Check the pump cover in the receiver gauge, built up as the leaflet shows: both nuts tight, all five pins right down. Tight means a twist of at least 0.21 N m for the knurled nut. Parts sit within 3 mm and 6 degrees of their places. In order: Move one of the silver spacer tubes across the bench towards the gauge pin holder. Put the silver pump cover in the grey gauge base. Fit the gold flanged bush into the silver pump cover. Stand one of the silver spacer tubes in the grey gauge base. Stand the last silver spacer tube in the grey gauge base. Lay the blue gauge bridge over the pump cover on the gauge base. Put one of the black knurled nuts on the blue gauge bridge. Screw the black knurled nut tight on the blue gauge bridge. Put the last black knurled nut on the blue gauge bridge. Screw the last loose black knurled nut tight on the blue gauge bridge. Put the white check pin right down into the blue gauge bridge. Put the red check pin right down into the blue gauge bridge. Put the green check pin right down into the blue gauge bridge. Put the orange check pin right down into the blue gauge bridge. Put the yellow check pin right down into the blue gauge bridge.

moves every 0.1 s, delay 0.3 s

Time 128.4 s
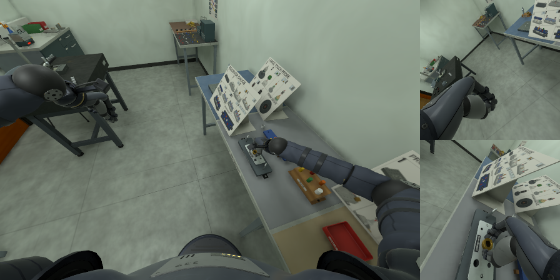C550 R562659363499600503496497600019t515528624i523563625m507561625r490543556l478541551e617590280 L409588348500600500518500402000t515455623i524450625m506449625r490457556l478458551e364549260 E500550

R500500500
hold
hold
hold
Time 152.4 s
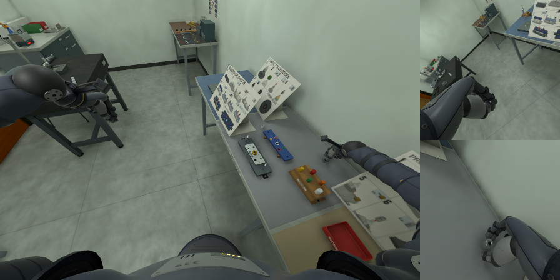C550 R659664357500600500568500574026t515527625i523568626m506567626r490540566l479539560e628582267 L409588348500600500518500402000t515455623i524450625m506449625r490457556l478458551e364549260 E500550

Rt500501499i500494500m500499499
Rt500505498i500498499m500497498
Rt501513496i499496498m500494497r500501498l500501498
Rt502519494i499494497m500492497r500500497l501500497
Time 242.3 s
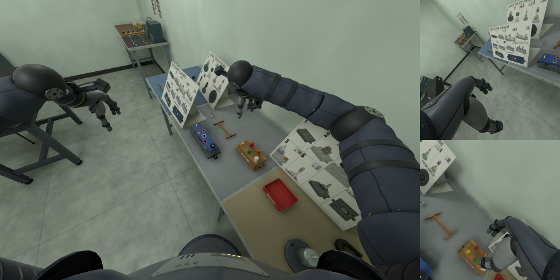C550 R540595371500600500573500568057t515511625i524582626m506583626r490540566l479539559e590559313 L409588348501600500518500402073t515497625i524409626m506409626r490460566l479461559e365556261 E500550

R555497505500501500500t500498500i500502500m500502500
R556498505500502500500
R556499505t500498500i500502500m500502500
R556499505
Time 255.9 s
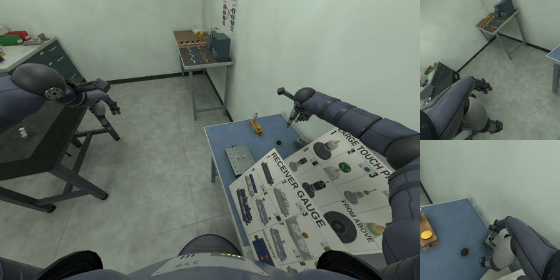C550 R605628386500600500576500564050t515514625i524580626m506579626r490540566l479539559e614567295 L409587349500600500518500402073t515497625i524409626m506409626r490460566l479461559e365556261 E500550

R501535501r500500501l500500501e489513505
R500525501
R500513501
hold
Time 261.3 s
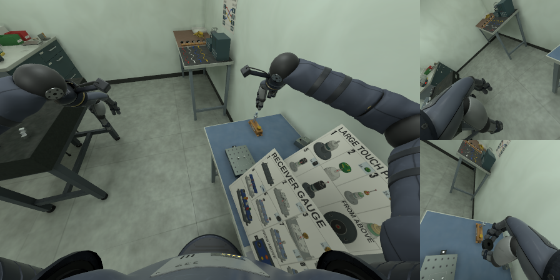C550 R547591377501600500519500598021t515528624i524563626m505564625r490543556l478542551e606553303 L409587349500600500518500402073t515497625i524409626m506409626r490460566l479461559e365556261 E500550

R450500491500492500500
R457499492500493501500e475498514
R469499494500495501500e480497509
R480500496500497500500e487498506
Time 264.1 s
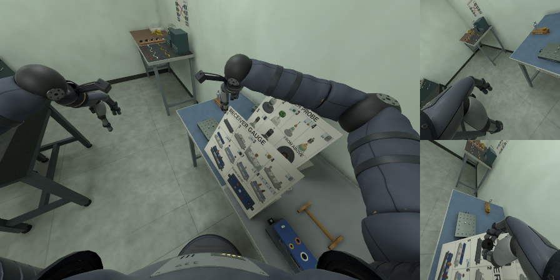C550 R514591371500600500501500600021t515528624i524563626m506564625r490543556l478542551e585553319 L410588349500600500518500402073t515497625i524409626m506409626r490460566l479461559e364556261 E500550

R500499498 B433504423
B434504425
L500499499 B436504430
B441503435
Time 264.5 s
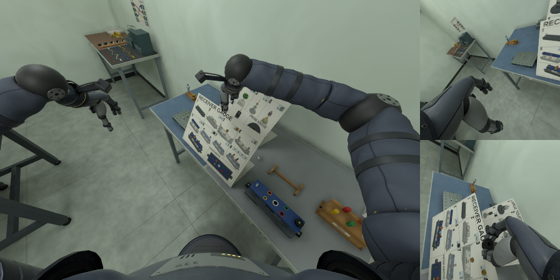C550 R515591371501600500501500600021t515528624i524563626m506564625r490543556l478542551e585553319 L410588349500600500518500402073t515497625i524409626m506409626r490460566l479461559e364556261 E500550

L497501501 B448502443
B456502452
B466501461
R499501503 B476501473
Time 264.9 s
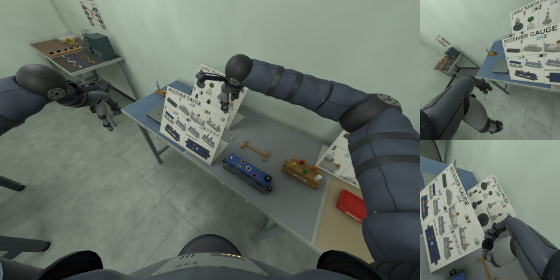C550 R515591371500600500501500600021t515528624i524563626m506564625r490543556l478542551e588553314 L410587349500600500518500402073t515497625i524409626m506409626r490460566l479461559e365556263 E500550

L499502502 B487500486
R497501503 L497502502
hold
hold
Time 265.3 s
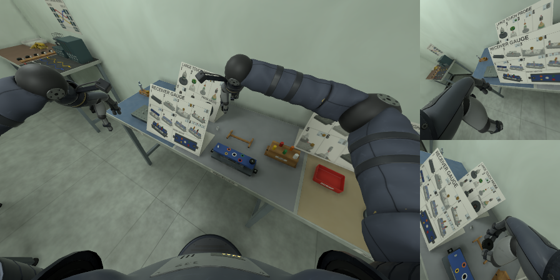C550 R514590372500600500501500600021t515528624i524563626m506564625r490543556l478542551e587553316 L410587349500600500518500402073t515497625i524409626m506409626r490460566l479461559e364556263 E500550

hold
hold
hold
hold
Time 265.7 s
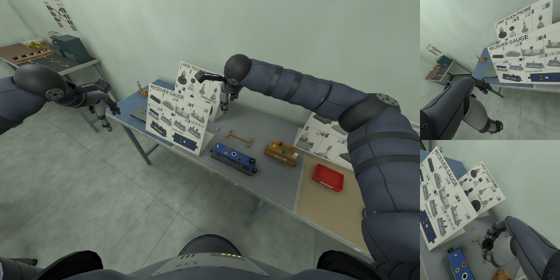C550 R514591371501600500501500600021t515528624i524563626m506564625r490543556l478542551e588553313 L410588348501600500518500402073t515497625i524409626m506409626r490460566l479461559e365556261 E500550

hold
R495514498
R491528495
R491540495
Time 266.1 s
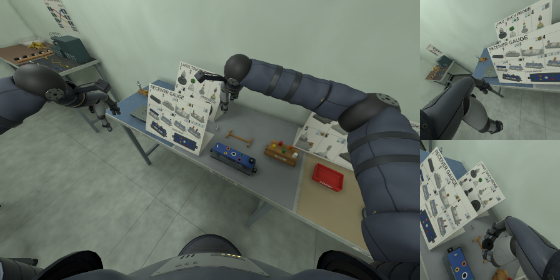C550 R514591371501600500501500600021t515528624i524563626m506564625r490543556l478542551e588553314 L409588349500600500518500402073t515497625i524409626m506409626r490460566l479461559e365556261 E500550

R495546497
R497551498e499522498
R498551499
R499550499
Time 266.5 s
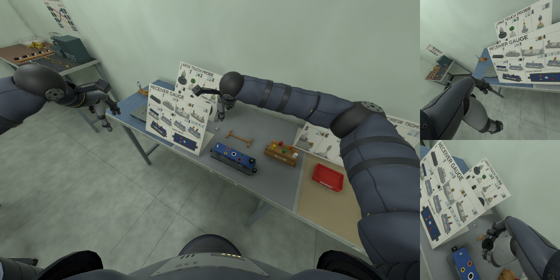C550 R511606370501600500501500600021t515528624i524563626m506564625r490543556l478542551e586561314 L409588349500600500518500402073t515497625i524409626m506409626r490460566l479461559e365556261 E500550

R500549499
R501544500
R501538500e496517497
R500530500
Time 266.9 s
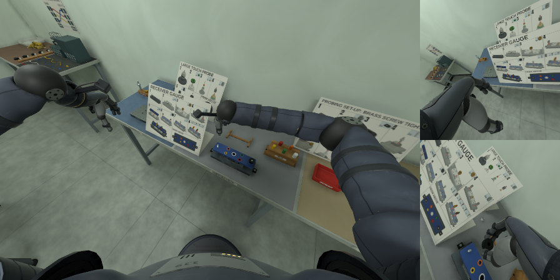C550 R510626369501600499501501600020t515528624i524563626m506564625r490543556l478542551e585569313 L409588349500600500518500402073t515497625i524409626m506409626r490460566l479461559e365556261 E500550

R500520500
R500510500
R500503500
hold
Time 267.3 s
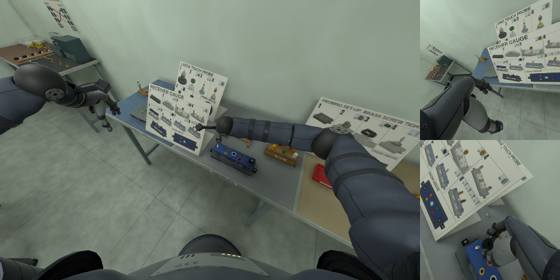C550 R510641369501600500501500600020t515528624i524563626m506564625r490543556l478542551e583577312 L409588348500600500518500402073t515497625i524409626m506409626r490460566l479461559e365556261 E500550

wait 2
R499503499501500500500
R498507499502500499500
R498509499502500499500
R499507499
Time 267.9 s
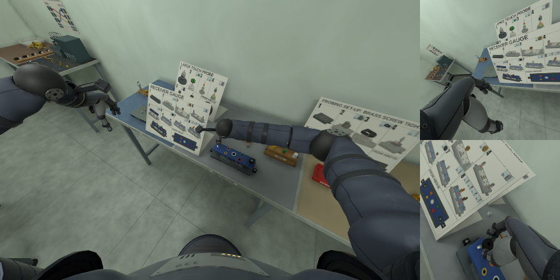C550 R510642369501600500501500600020t515528624i524563626m506564625r490543556l478542551e583578311 L409588349500600500518500402073t515497625i524409626m506409626r490460566l479461559e365556261 E500550

R500504500
R500501500
hold
hold
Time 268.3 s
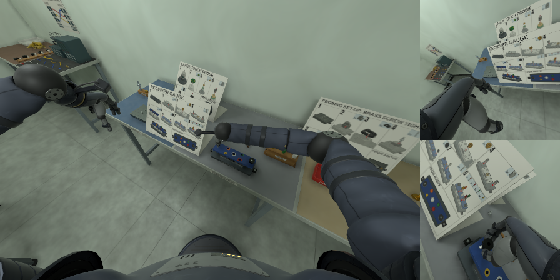C550 R510646369501600502501498600020t515528624i524563626m506564625r490543556l478542551e582581311 L409588349500600500518500402073t515497625i524409626m506409626r490460566l479461559e365556261 E500550

hold
R500502500
R500503500
R500504500
R499504501500502500500
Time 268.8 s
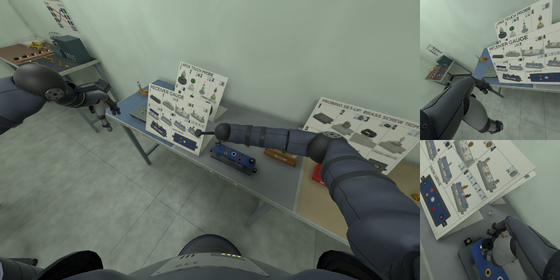C550 R510646369501600502501498600020t515528624i524563626m506564625r490543556l478542551e582581311 L409588349500600500518500402073t515497625i524409626m506409626r490460566l479461559e365556261 E500550

R499504500500509500500
R500504500500515500500
R500505500500517500500t501511497i498492498m501497499e484505503
R500504500500518500500e483504503
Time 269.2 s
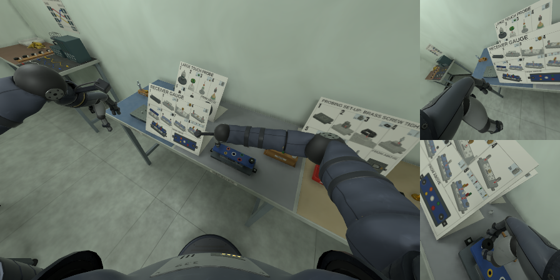C550 R509648370501600502504498600020t515528624i524562626m506564625r490543556l478542551e581582311 L409588349500600500518500402073t515497625i524409626m506409626r490460566l479461559e365556261 E500550

R500503500500518500500e482504503
R500503500500517500500t502512497m500496499
R499503500500511500500t503514497
Rt504515496m499494498
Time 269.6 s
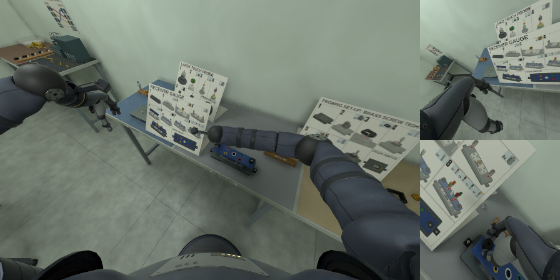C550 R510650369502600501529498596021t514527624i524562626m507564625r490543556l478542551e575584312 L409588349500600500518500402073t515497625i524409626m506409626r490460566l479461559e365556261 E500550

Rt505517495i498491497
Rm500493497
R500500501500500500500
hold
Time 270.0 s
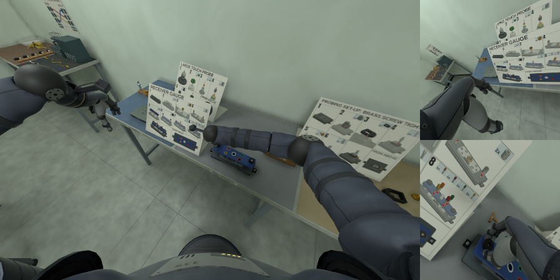C550 R509650370501600501541498591021t513528624i524562626m506564625r490543556l478542551e570586312 L409588349500600500518500402073t515497625i524409626m506409626r490460566l479461559e365556262 E500550

hold
hold
R500501500500495500500t504514496i499492497m500495498
R500503500500491500500t502506499i500497499m500498499
R499502500499487500500t500499500i500501500m500501500
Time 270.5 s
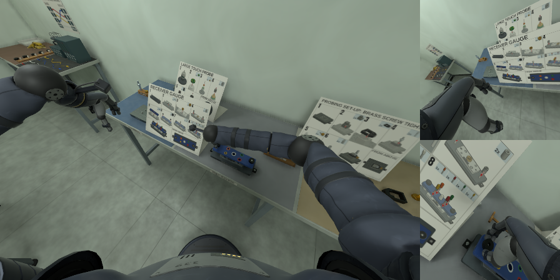C550 R509650370501600501542498591021t514527624i523562626m506564625r490543556l478542551e570586312 L409588349500600500518500402073t515497625i524409626m506409626r490460566l479461559e365556261 E500550

R499501500499485500500t499498500i500502500m500502500
R499501500499484500500t499497500i499503500m500503500
R499501500499485501500t499497500i500503500m500503500
R500500499500487501500
